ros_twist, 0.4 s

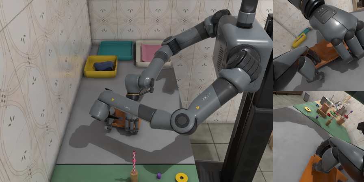R 486 137 838, 0 -8 -100, 0 100 -8, 34, tips 17 21 124, 26 72 124, 6 72 125, -15 72 121. L 606 138 839, 0 -9 -100, 0 100 -9, 34, tips 17 -21 124, 26 -72 125, 6 -72 125, -15 -72 121. Base. Camera 379 1099 1734, 8 -81 -58, -99 -10 0

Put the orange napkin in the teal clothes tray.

right_twist: {linear: {x: 0.000, y: -0.002, z: -0.003}, angular: {x: 0.07, y: 0.00, z: 0.00}}
right_gripper: {position: 0.034}
right_thumb: {thumb_x: 0.000, thumb_y: 0.000, thumb_z: 0.000}
right_index: {index_x: 0.000, index_y: 0.000, index_z: 0.000}
right_middle: {middle_x: 0.000, middle_y: 0.000, middle_z: 0.000}
right_ring: {ring_x: 0.000, ring_y: 0.000, ring_z: 0.000}
left_twist: {linear: {x: 0.000, y: -0.001, z: -0.002}, angular: {x: 0.04, y: 0.01, z: 0.00}}
left_gripper: {position: 0.034}
left_thumb: {thumb_x: 0.000, thumb_y: 0.000, thumb_z: 0.000}
left_index: {index_x: 0.000, index_y: 0.000, index_z: 0.000}
left_middle: {middle_x: 0.000, middle_y: 0.000, middle_z: 0.000}
left_ring: {ring_x: 0.000, ring_y: 0.000, ring_z: 0.000}
cmd_vel: {linear: {x: 0.000, y: 0.000}, angular: {z: 0.000}}
